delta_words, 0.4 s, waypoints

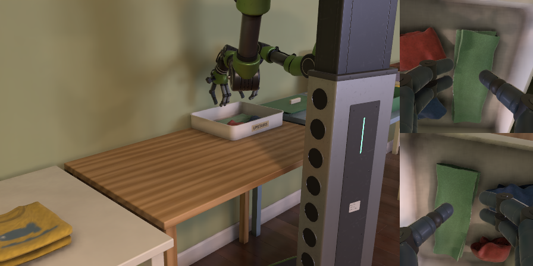R 226 457 1996, 0 100 0, 83 0 -56, 30, tips 0 -24 146, 12 23 146, -12 23 147. L 84 457 1870, 0 100 0, -66 0 75, 30, tips 0 24 146, 12 -23 147, -12 -23 146. Base. Camera 589, 0 31 95, 100 1 0

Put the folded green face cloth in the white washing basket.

R right 24 up 17 near 23 tipaway 0 open 19t500487500i500513500m500513500 L right 5 up 17 near 32 open 20t500513500i500488500m500488500 B500500500
